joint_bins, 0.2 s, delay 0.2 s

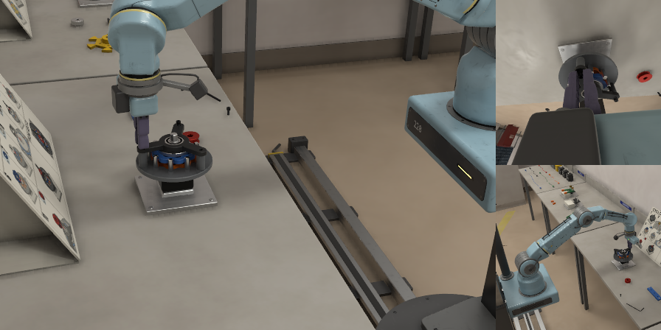R joints -3 58 1 59 -21 74 -21, 732 40 117, 1 0 -100, 8 -100 0, 7. Torso joints 531. Base. Camera 921 1213 743, -26 -83 -49, -96 29 2

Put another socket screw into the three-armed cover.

128 129 127 126 128 131 132 18 128 128 128 128
